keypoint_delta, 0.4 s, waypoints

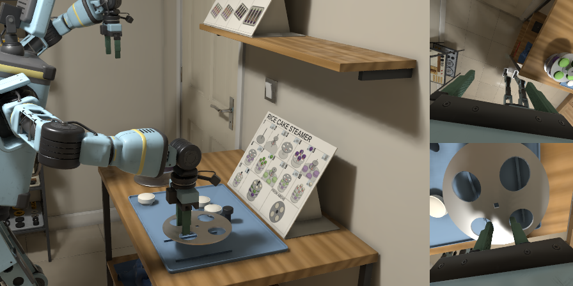R -70 652 1232, -1 100 0, 37 0 -93, 37. L -409 321 2088, 0 100 0, 48 0 -88, 110. Base. Camera 725, 1 32 95, 100 -2 0

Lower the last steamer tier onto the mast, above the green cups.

R459451623500500490502499506 L500500500 B500500500
